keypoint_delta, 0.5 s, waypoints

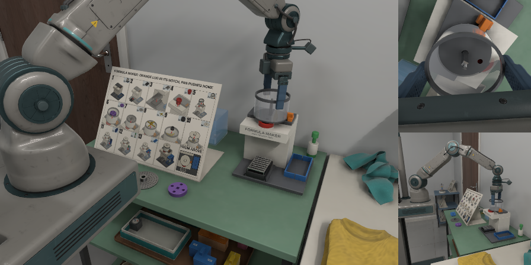R 216 346 860, 0 100 0, 13 0 -99, 100. Base. Camera 582, 0 47 88, 100 0 0

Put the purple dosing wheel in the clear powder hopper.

R501501500499500509501500489 B500500500
